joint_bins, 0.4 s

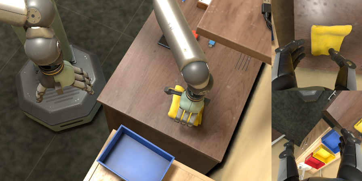R joints 120 -12 -113 64 -76 39 76, 551 104 1101, 0 0 -100, 0 100 0, 126, tips 0 -75 145, 23 74 147, 0 74 147, -23 74 147. L joints 90 37 -117 39 -72 21 57, 638 486 878, -2 0 -100, -78 62 1, 67, tips 0 43 145, 23 -41 147, 0 -41 146, -23 -41 147. Torso joints 760. Camera 975 189 1927, -40 12 -91, 30 96 0

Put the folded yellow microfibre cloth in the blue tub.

128 128 128 128 128 128 127 255 128 128 128 128 128 128 128 128 128 128 128 128 132 148 136 154 129 116 132 136 128 128 128 128 128 128 128 128 128 128 128 128 128
